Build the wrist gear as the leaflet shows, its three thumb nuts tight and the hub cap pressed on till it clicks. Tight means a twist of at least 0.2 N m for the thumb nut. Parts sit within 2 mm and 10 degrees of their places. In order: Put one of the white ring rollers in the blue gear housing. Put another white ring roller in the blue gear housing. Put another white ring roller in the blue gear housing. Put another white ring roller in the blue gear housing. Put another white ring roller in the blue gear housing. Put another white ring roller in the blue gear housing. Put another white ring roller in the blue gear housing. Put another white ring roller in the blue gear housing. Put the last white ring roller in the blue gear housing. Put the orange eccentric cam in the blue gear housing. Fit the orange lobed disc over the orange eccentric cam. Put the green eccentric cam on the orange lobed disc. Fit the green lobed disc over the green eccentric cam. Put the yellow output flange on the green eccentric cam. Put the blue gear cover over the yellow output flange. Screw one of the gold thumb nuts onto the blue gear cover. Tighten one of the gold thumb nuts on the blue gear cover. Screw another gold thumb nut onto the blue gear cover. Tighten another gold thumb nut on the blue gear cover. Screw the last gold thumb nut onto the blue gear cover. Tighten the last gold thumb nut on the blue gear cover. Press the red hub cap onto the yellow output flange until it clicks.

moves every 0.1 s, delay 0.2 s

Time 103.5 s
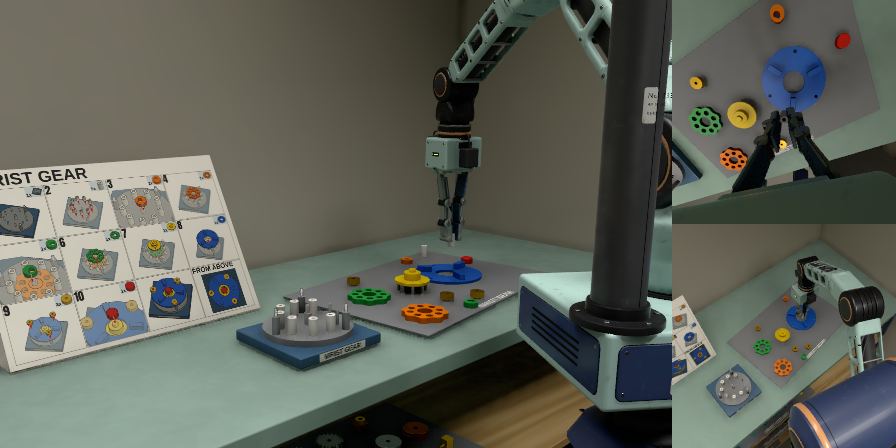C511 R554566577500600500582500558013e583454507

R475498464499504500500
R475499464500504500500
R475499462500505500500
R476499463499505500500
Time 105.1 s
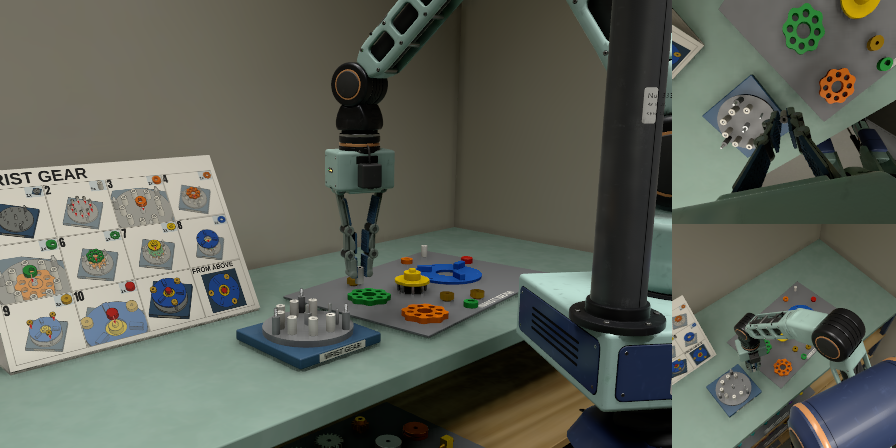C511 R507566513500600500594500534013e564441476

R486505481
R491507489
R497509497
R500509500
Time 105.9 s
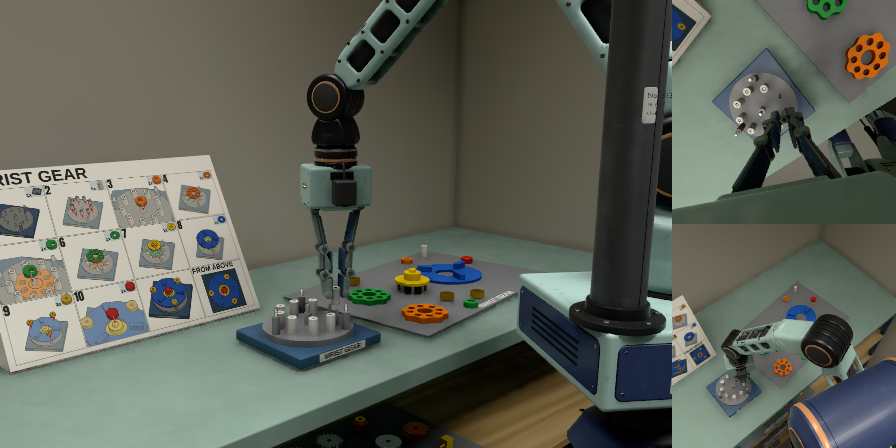C511 R499571502500600500595500530013e558442473

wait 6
R501501500
R502502500
R501502500
R500502500
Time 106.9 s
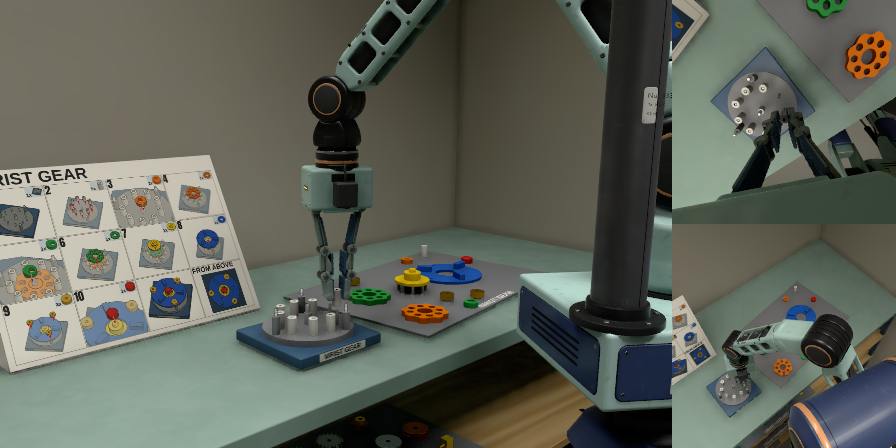C511 R500572502500600500595500530013e558443473

R500503500
R500503500
R500504500
R500505500
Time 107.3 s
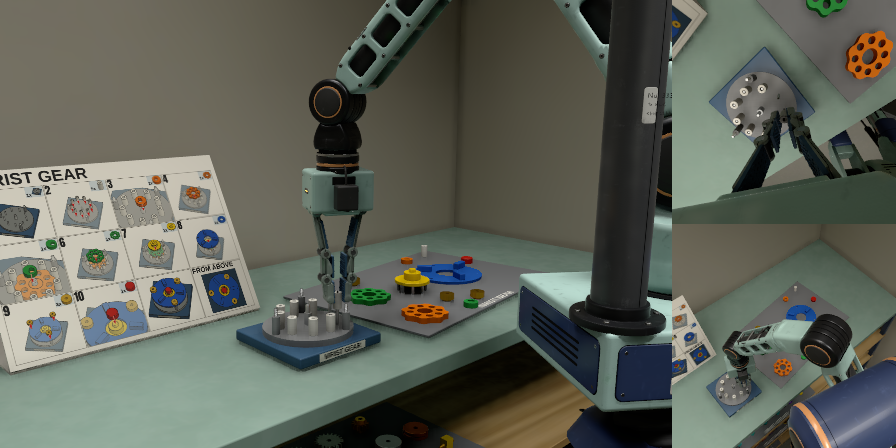C511 R500573502500600500595500530013e557443473

R500506500
R500506500
R500506500500501500500
R500507500
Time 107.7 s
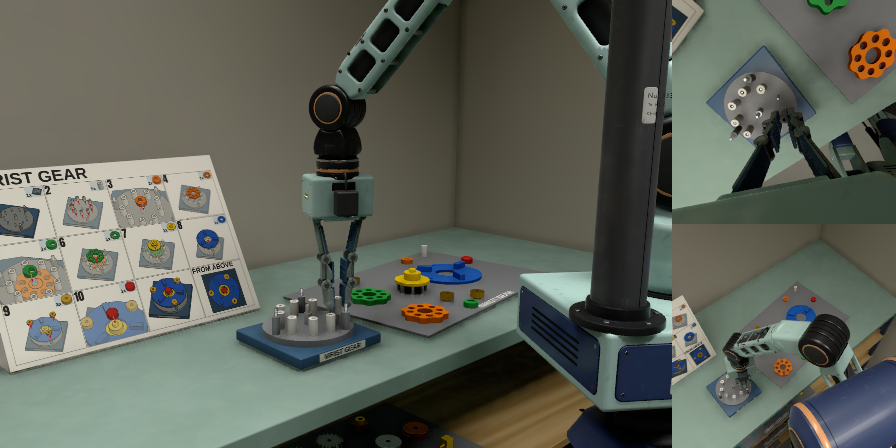C511 R500575502500600500595500530013e557444474

R500507500
R500506500
R500504500
R501503500
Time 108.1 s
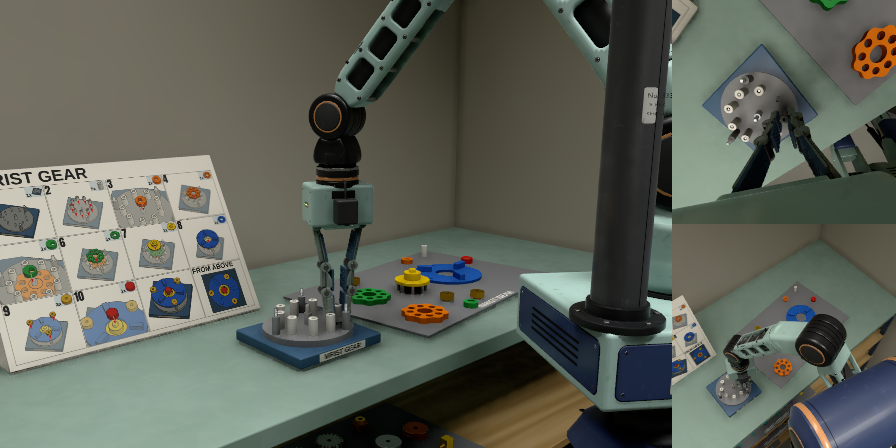C511 R500578502500600500596500529013e555445475

hold
hold
R500500500
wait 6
R500500500500500500507
hold
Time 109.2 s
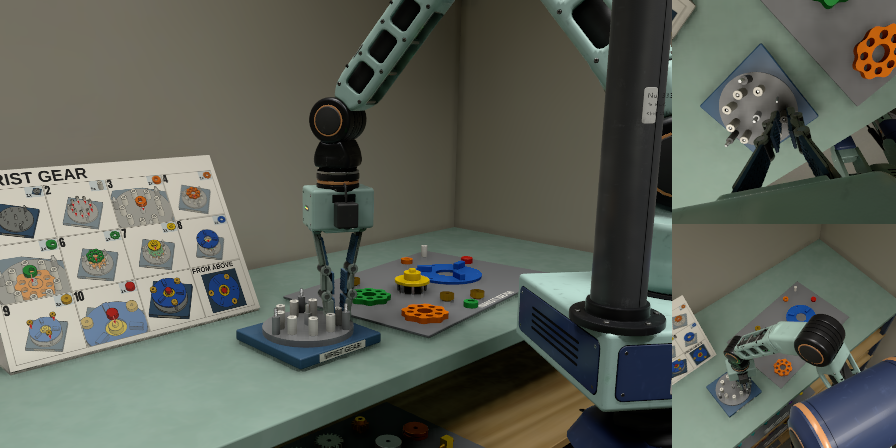C511 R500579502500600500596500529013e554445475

hold
hold
hold
R500498500
R500495500
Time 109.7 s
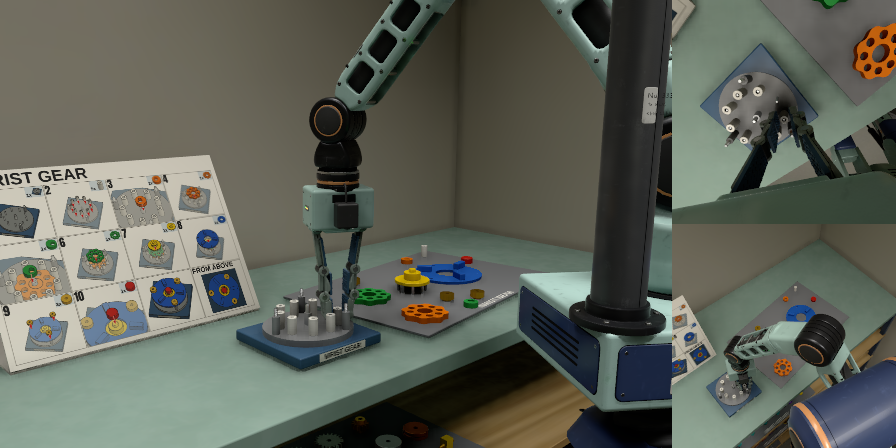C511 R500579502500600500596500529020e554445475

R500490500
R501486500
R501483500
R501483500
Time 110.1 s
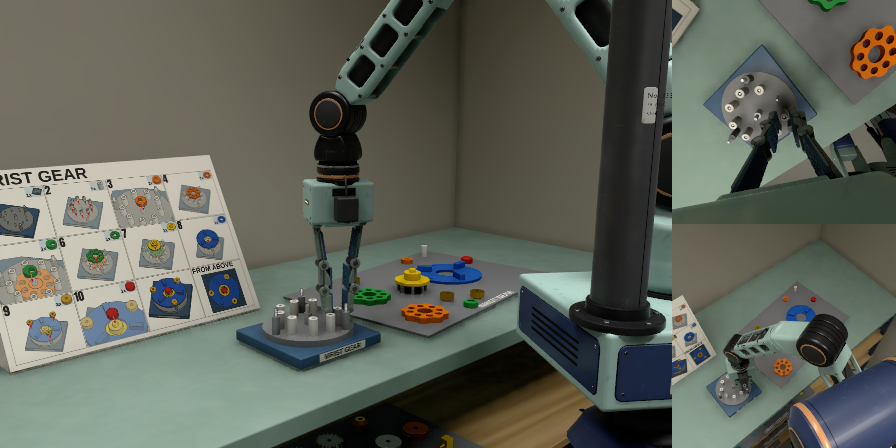C511 R500575502499600500596501529020e557444474

R499487500
R499493499
R499496499
hold
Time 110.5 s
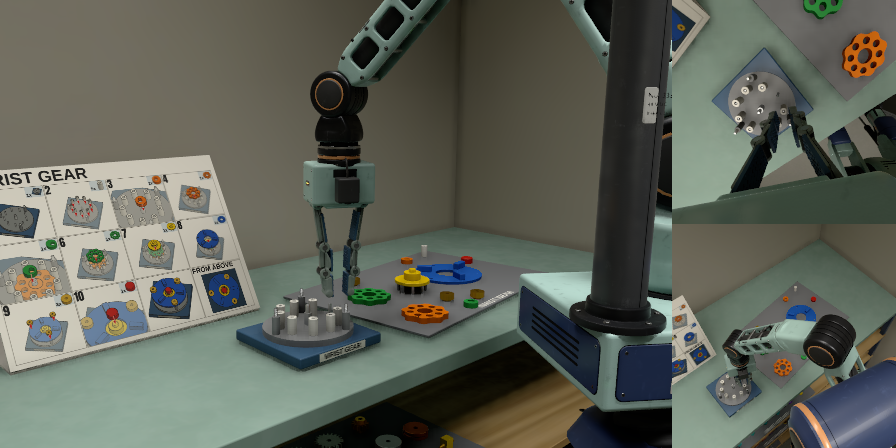C511 R500569502499600500596501529020e559441472

hold
hold
R502500506500500500510
R505500513501500500500
R510501524502500500500
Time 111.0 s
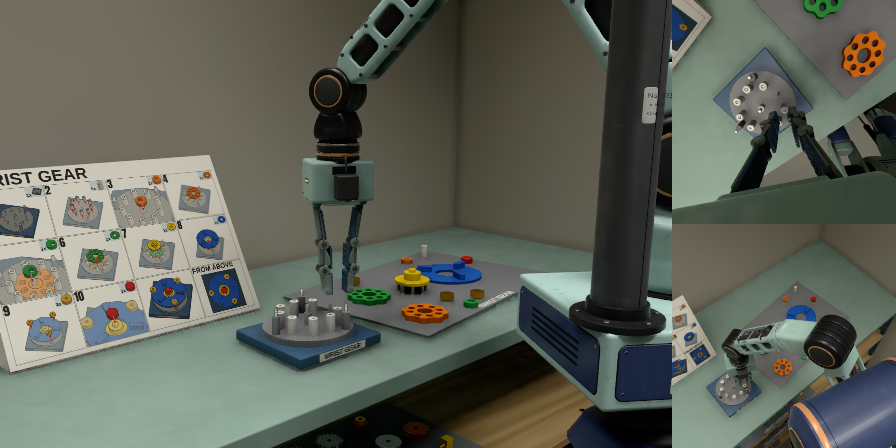C511 R500569502500600500596500529020e559441472

R513501532502499501500
R516500538502499501500
R517499541503500501500
R517499543504500501500
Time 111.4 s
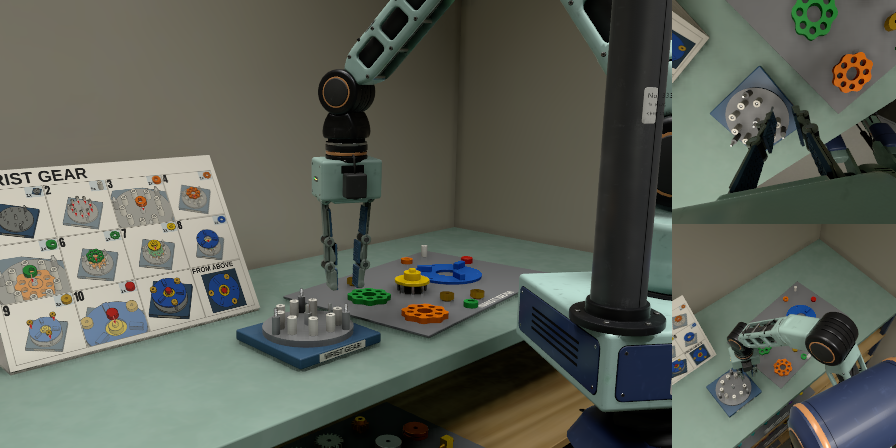C511 R504569511499600502595500530030e561442475

R518500545504500501500
R516501543503500501500
R514500542503500501500
R515499542504499501500
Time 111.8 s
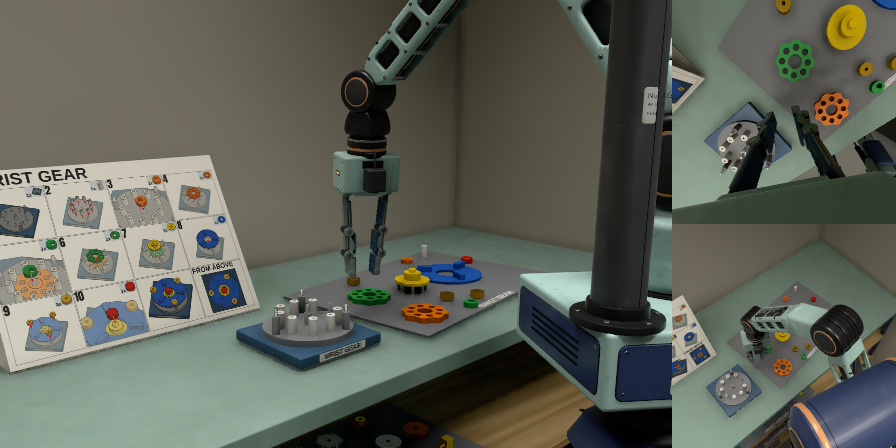C511 R511569530497600507595500530030e564443481

R517500541504499501500
R518499542503500501500
R518499543503500501500
R518499542504500501500
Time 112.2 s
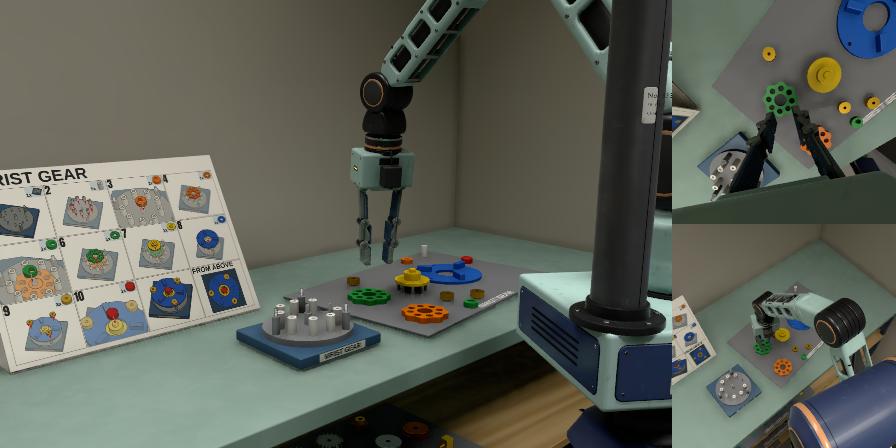C511 R519569551496599511595501531030e567447490

R517500540504500501500
R517500540504500501500
R517501542504500501500
R515500542503499501500
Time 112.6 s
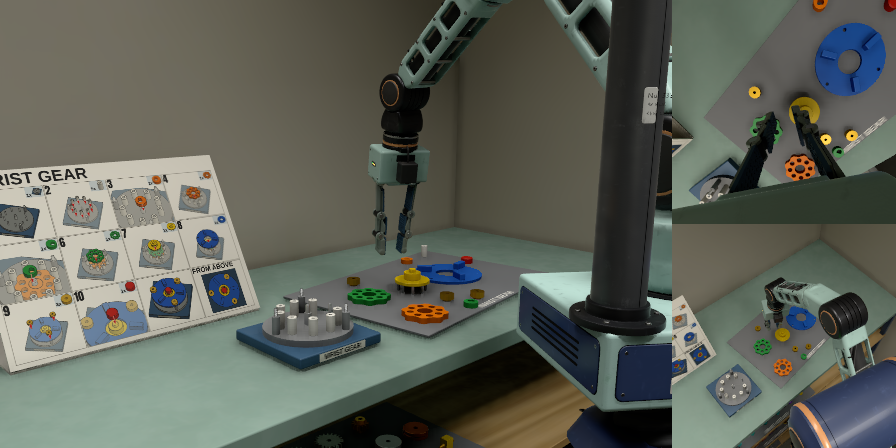C511 R526568567494599515595501531030e570449496

R514499543503499501500
R514501542504500501500
R513503538504500501500
R512504537
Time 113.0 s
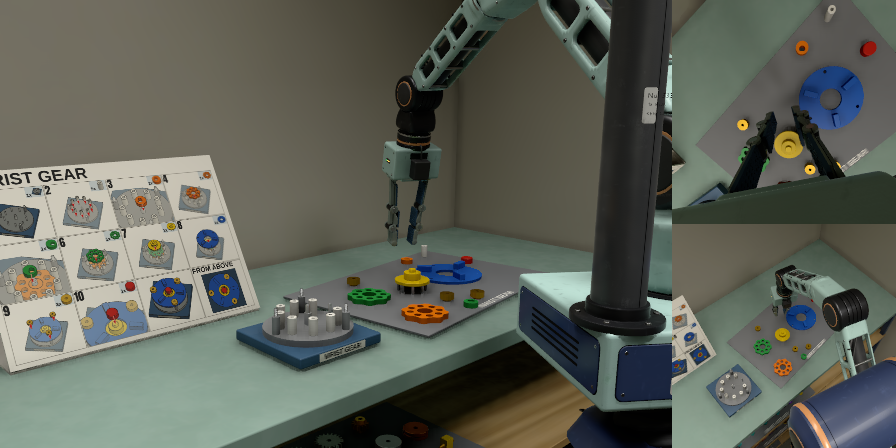C511 R533568586493598519595500532030e573456505

R511505535503500501500
R512505534503500501500
R514505534503500501500
R514506535
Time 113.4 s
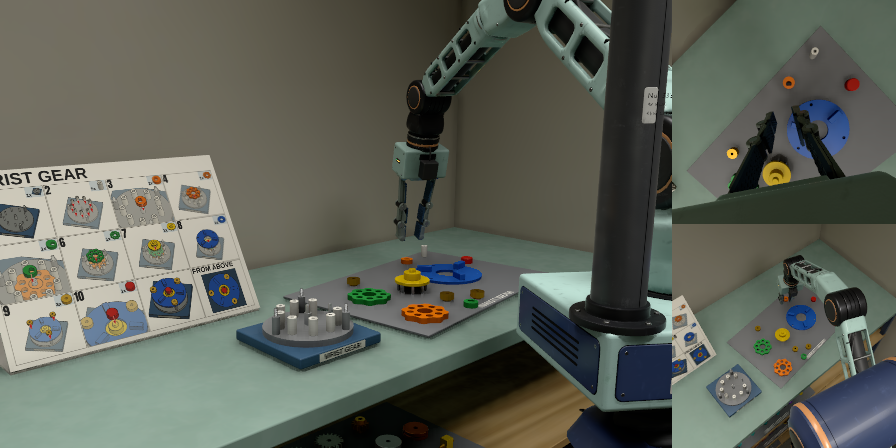C511 R539570603492597523595500532030e575464513

R515506537503500501500
R514506534
R513506531503500500500
R510509526
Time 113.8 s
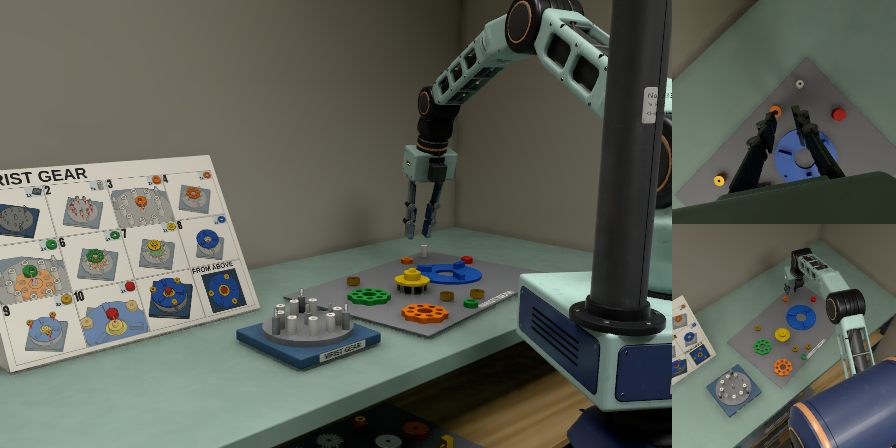C511 R546573620490596526595500533030e579479524

R507511520502500501500
R503513511
R501514504
R500516501
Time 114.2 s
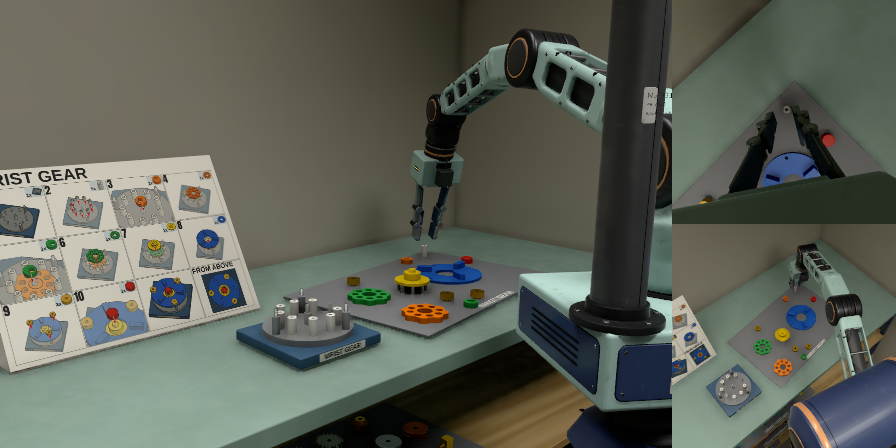C511 R550576629490595528595500533030e580488528

R501515500
R501511499
R500506500
R500503500
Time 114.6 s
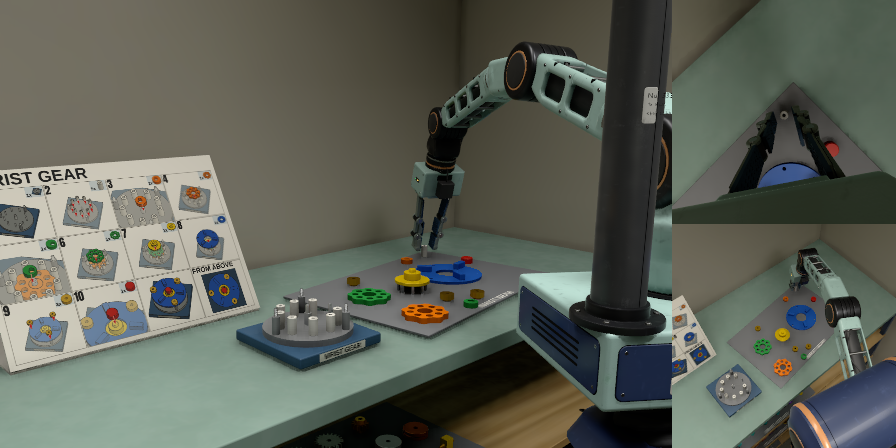C511 R550583630490595529595501533030e580492529

R500501500
hold
hold
R500500500500500500481
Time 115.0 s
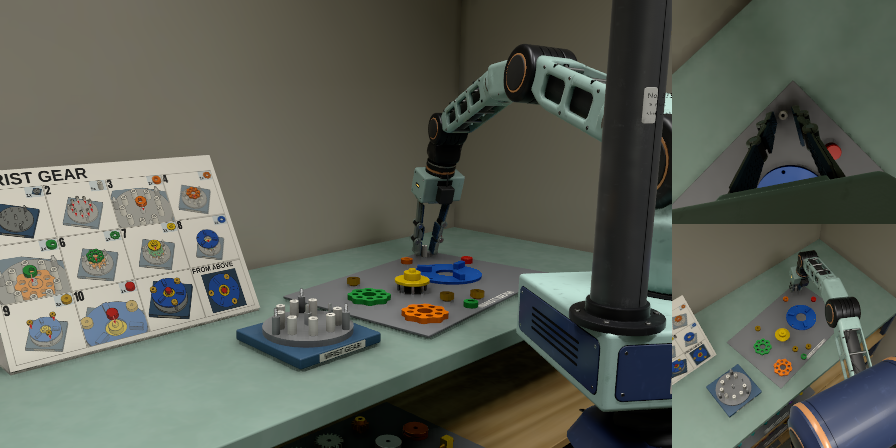C511 R550585630490595529595500533030e580493529

hold
hold
hold
hold
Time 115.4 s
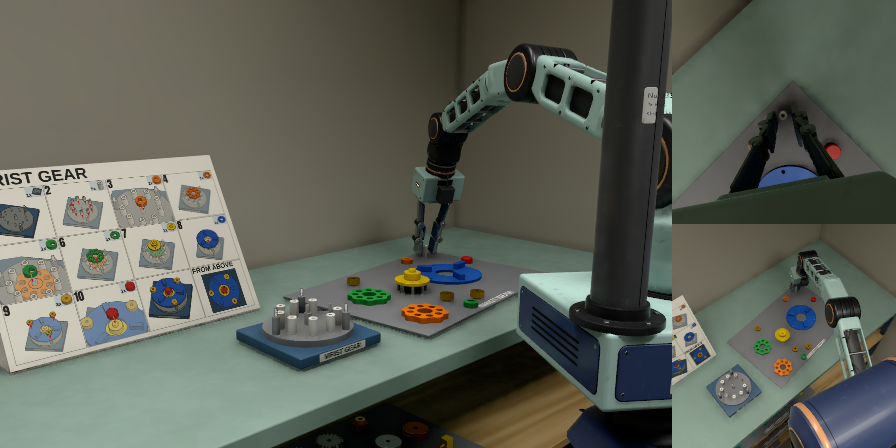C511 R550585630490595529595500533020e580492529

hold
R499496499500500500496
R499491498
R499484497500499500500
R498480495
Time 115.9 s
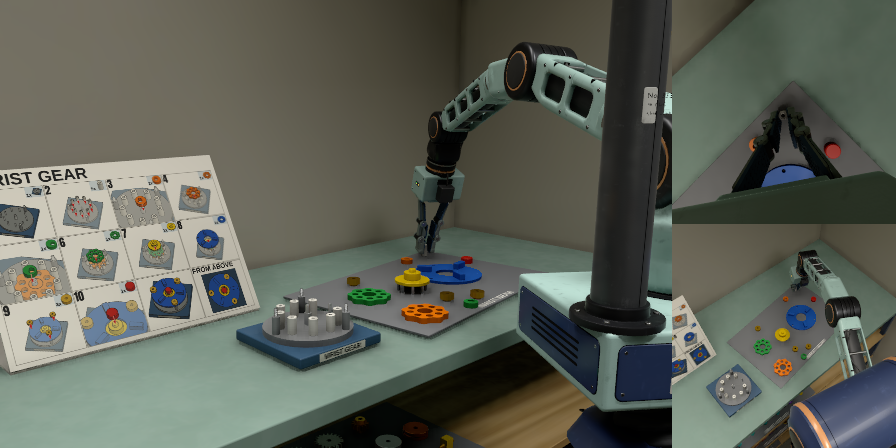C511 R550583630490595529595500533013e580492529

R494478486500498500500
R489480475499497499500
R485480467499496499500
R483482464499496500500
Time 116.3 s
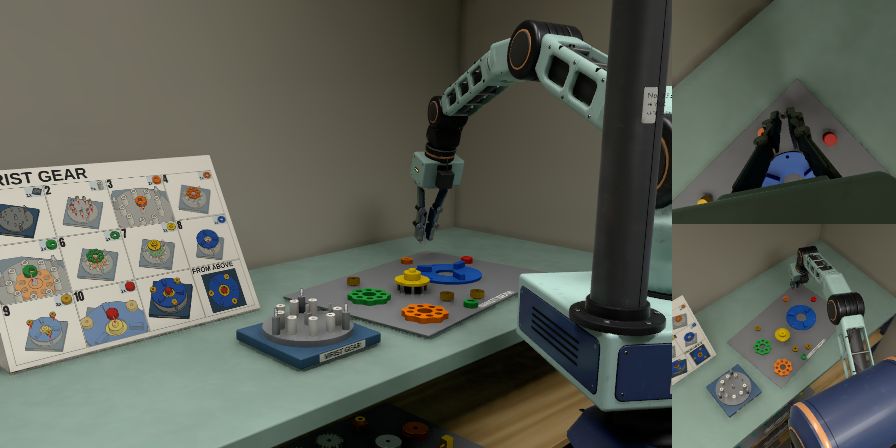C511 R548575626489595529594500535013e581484526

R483485461499496500500
R483488459499495500500
R483493460499496500500
R484497462499496500500
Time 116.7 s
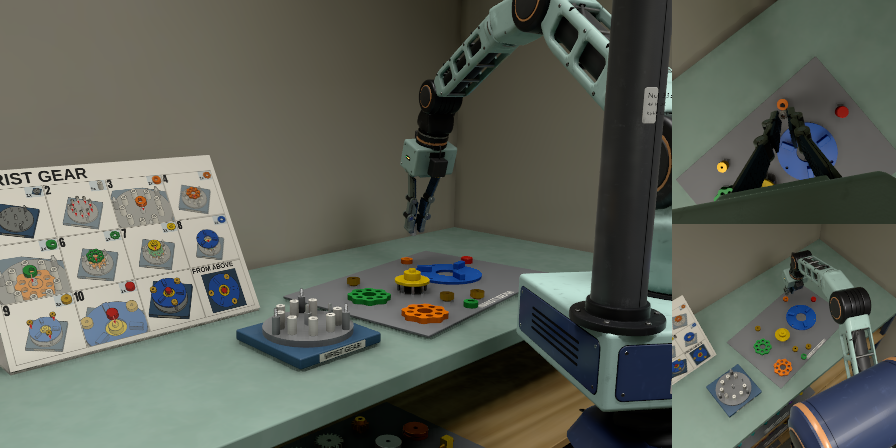C511 R541567609487595528591500541013e579467516

R484499461499496500500
R483499459499496500500
R482499459500497500500
R482500459500497500500
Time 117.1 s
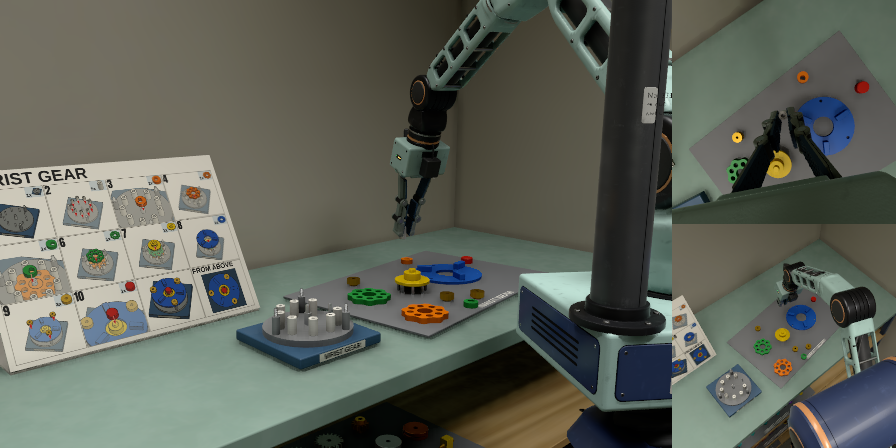C511 R534566592486595527589500546013e578456506

R482500459499496500500
R483499461499496500500
R483501461499496500500
R482502461499496500500
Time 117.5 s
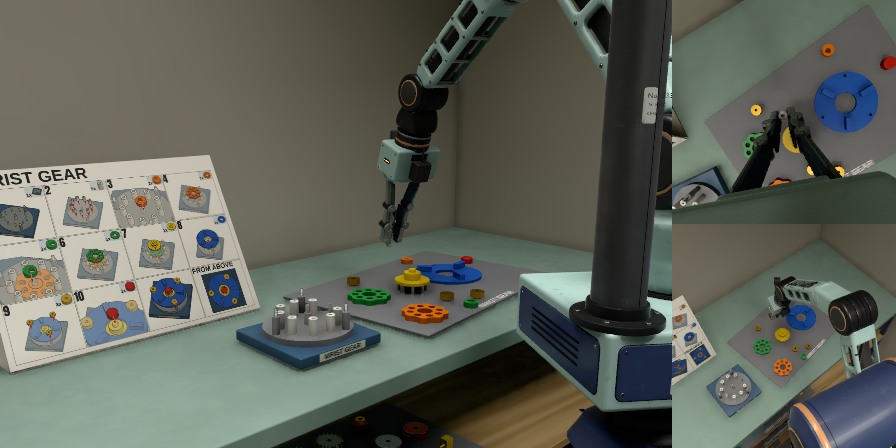C511 R525566572484595527586500552013e575446494

R482503460499497499500
R484502460500497500500
R484501459500496500500
R483499460499496500500
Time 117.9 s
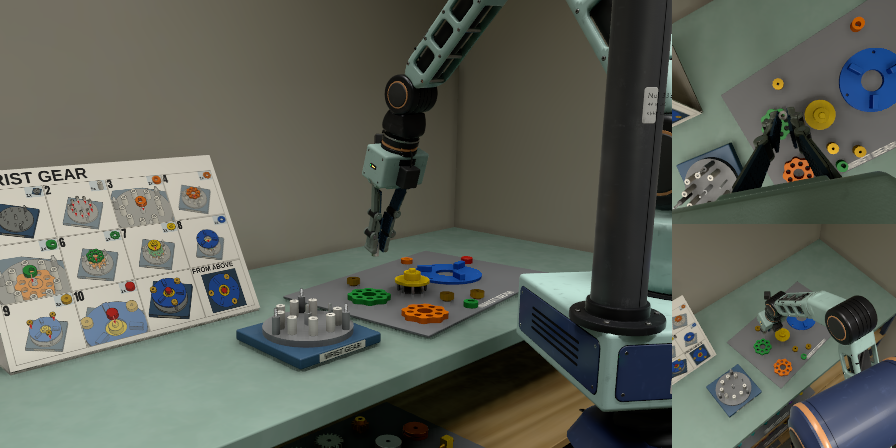C511 R517567554483595526583500556013e572442486

R482498460499496500500
R483498461499496500500
R484498461499497500500
R484498460500497500500
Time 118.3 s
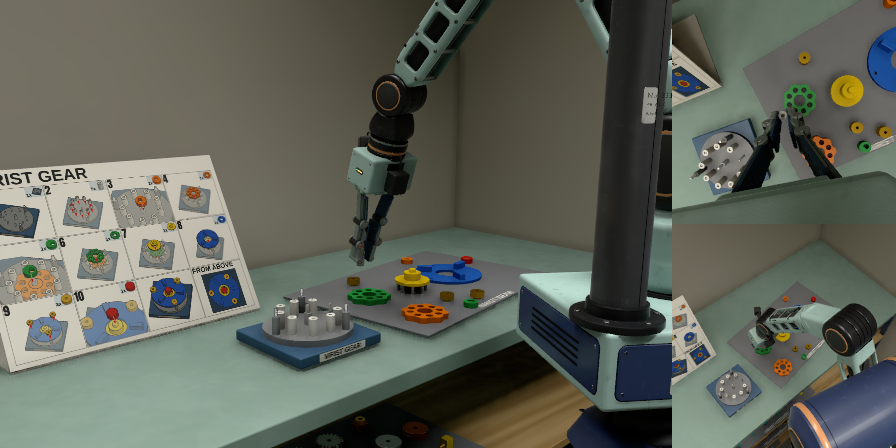C511 R510566538481595525580500560013e570439479

R483498459500496500500
R483499460500496500500
R485502464499497500500
R487504468499497500500
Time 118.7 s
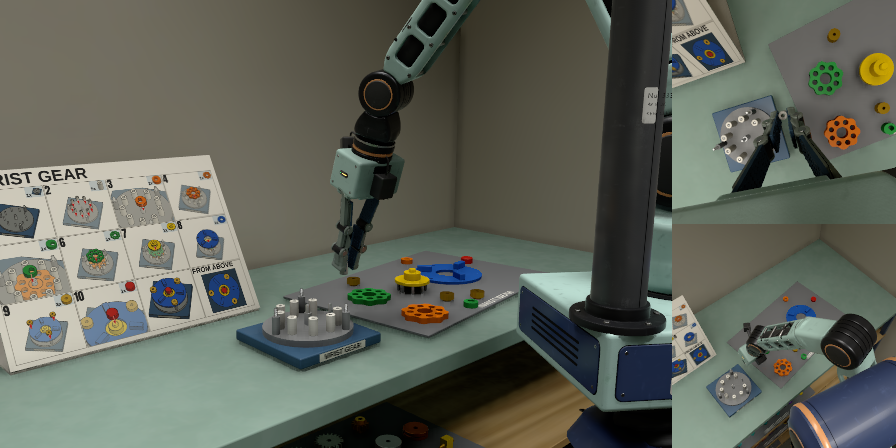C511 R503565520480595524576500565013e568437470

R492506480
R495508489
R497510496
R499511499
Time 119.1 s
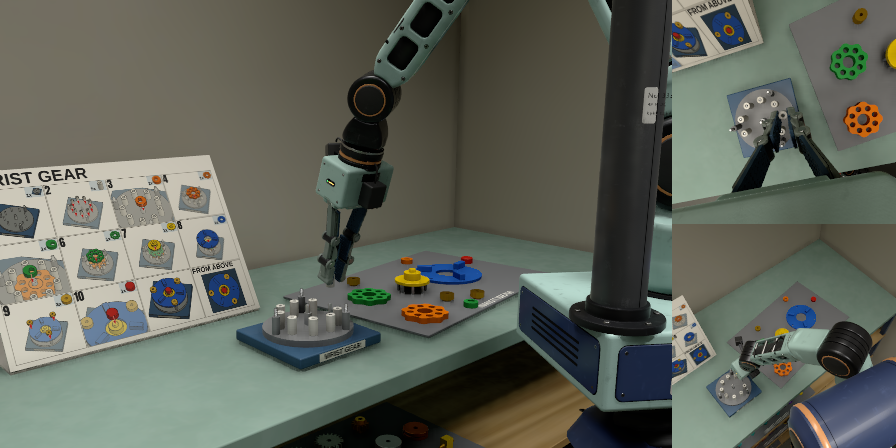C511 R498568509479595523574500567013e565437465

R499508500
R500505501
hold
hold
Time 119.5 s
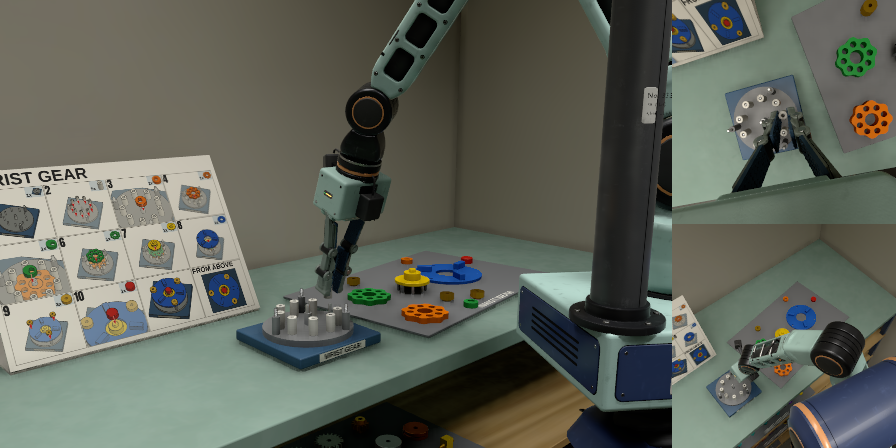C511 R497571508479595522574500567013e562438465

hold
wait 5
R501501497
R502501495
R501501496
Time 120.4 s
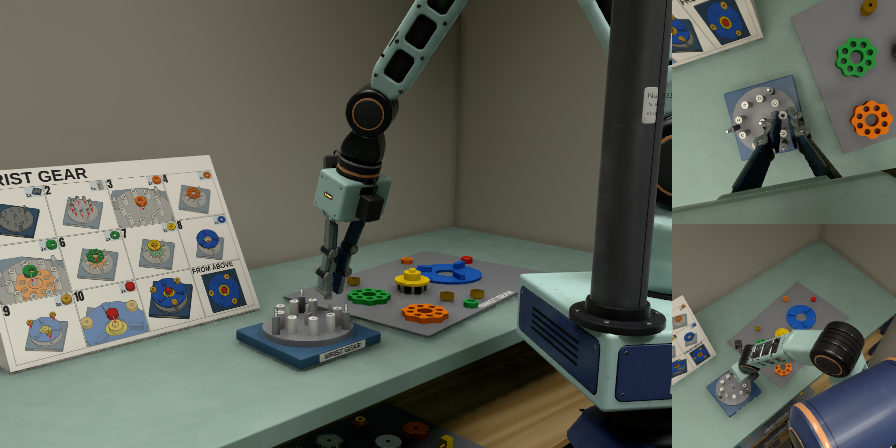C511 R497571508479595522574501567013e562438466

R500502498
R499503499
R499503500
R500503500
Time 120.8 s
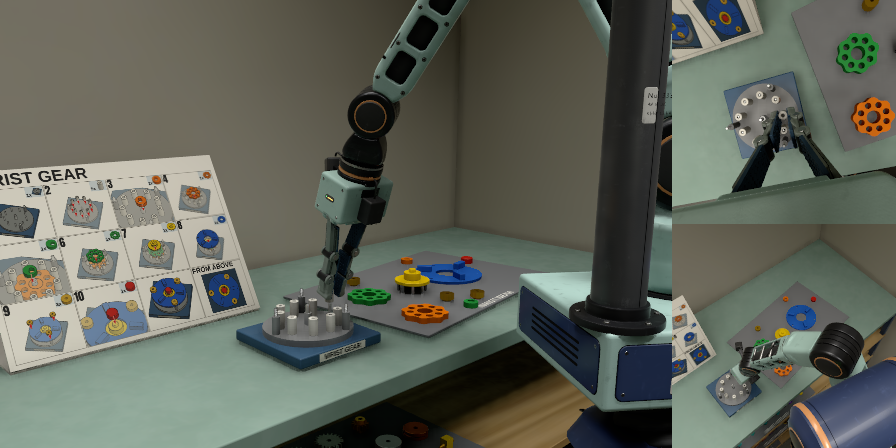C511 R498572507479595522574501567013e562438465

R500504500
R501506500
R501510500
R501513500
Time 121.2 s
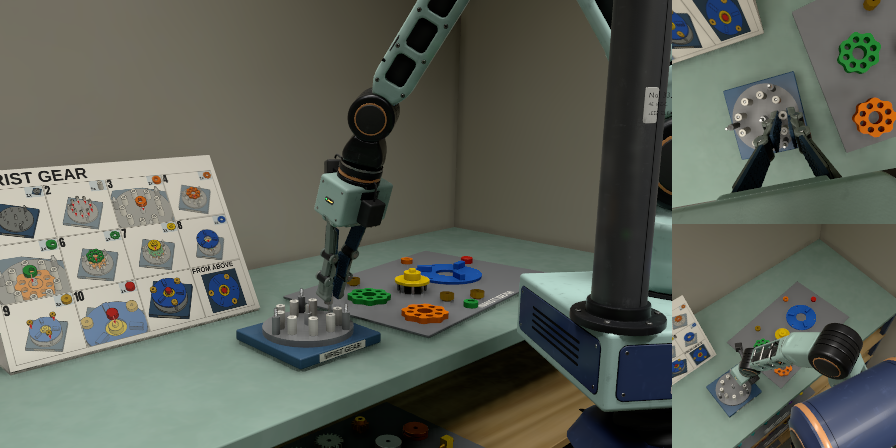C511 R498573507479595523574501567013e561438465

R501516499
R501515500
R501515500
R501514500
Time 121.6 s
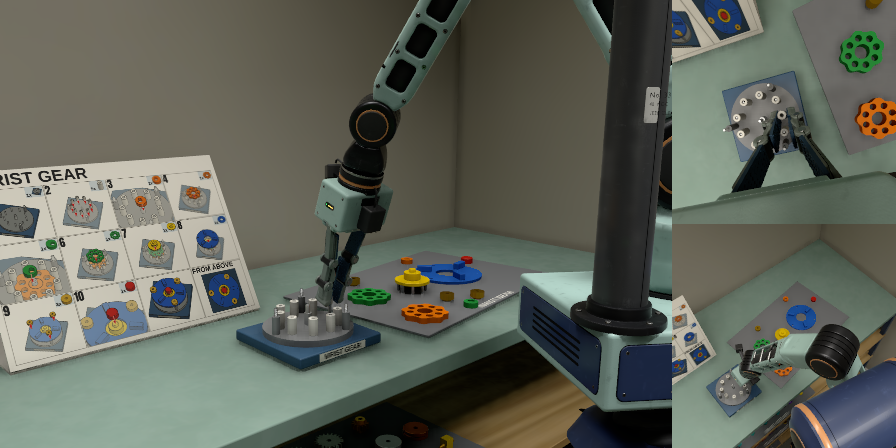C511 R497575507478595523574501567014e559439465

R501511500
hold
hold
hold
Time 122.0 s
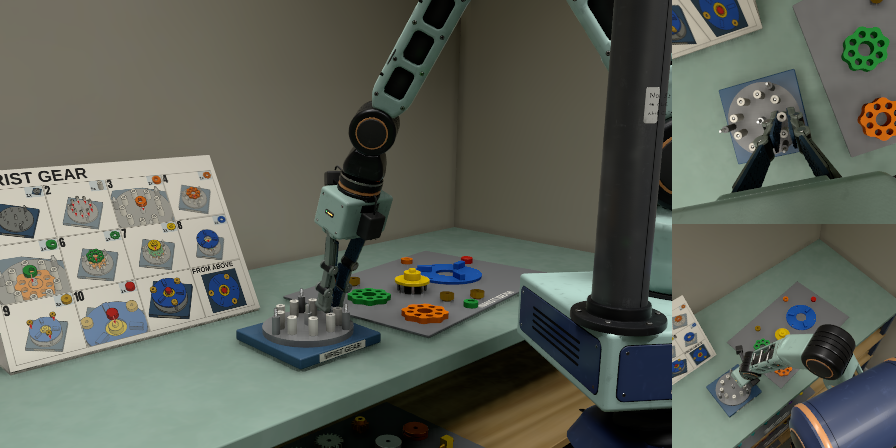C511 R497577507478595523574501567013e557440465

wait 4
R501507500
R501506500
R501504500
R502502500
R502500500
R502498500
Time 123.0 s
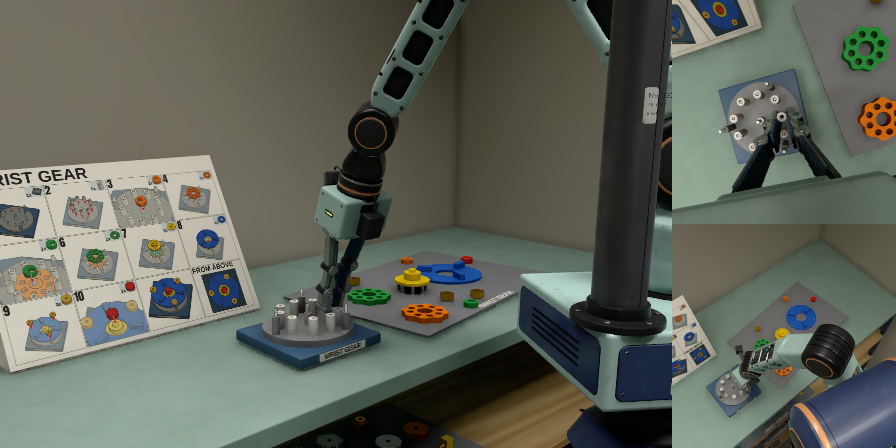C511 R497577507479595523574501567013e558440465

R501497500
R500497500
hold
hold
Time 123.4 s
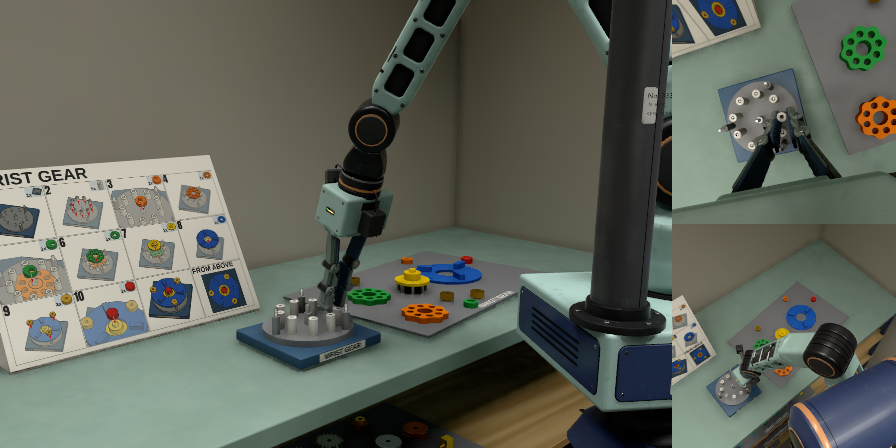C511 R498577507479595522574501567013e559440466

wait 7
R501501500
hold
R501501500
R500502500
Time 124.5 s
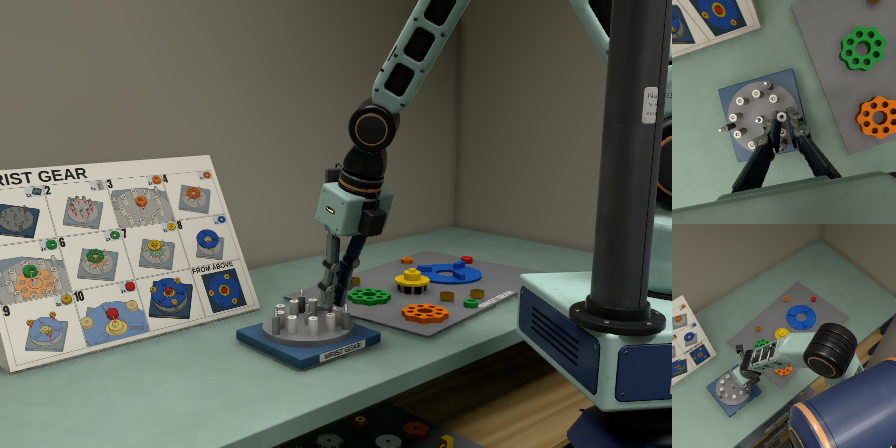C511 R498577507479595522574501567013e559440466

R500504501
hold
R500503500
hold
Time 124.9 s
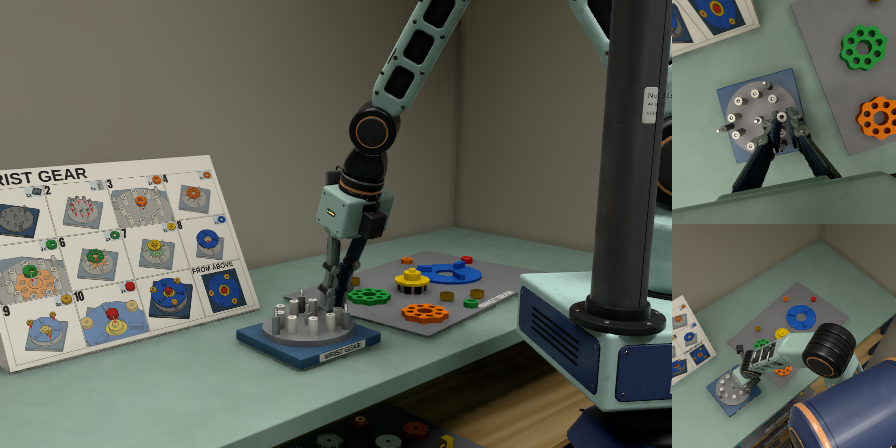C511 R498577507479595522574501567013e558440466

R500504500
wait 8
R500503501
hold
R500503502
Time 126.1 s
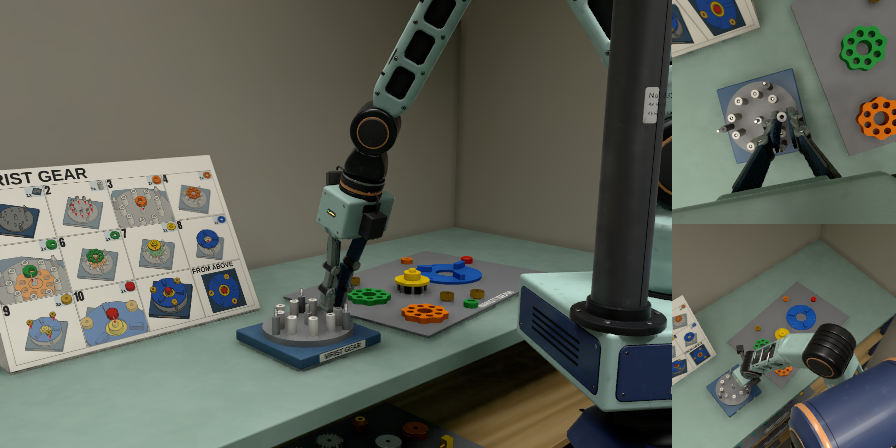C511 R498577507479595523574501567013e558440466

hold
R500500501
hold
hold
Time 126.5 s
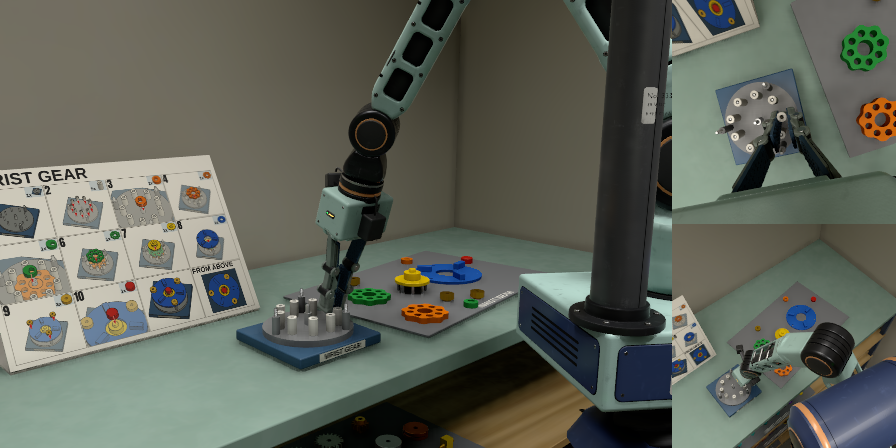C511 R498578508479595522574501567013e558440466

R500500501
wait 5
R500501501
R500502501
R500502501
R500502501
R500503501
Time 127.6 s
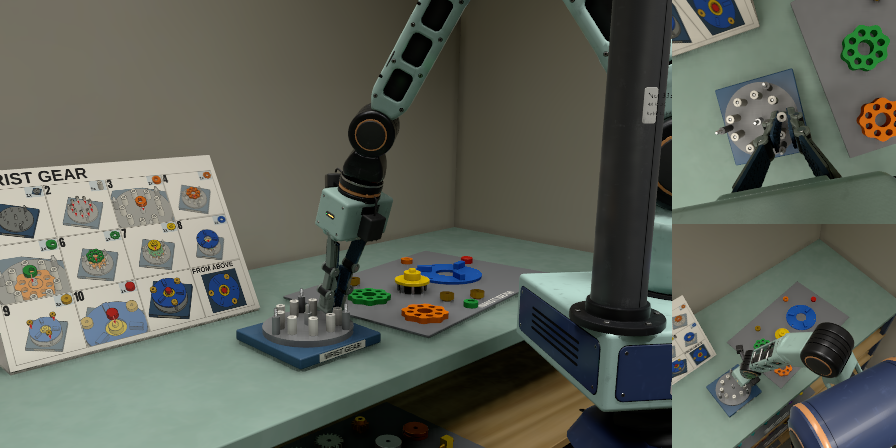C511 R498578508479595522574501567013e557441467

hold
hold
R499501501
hold
hold
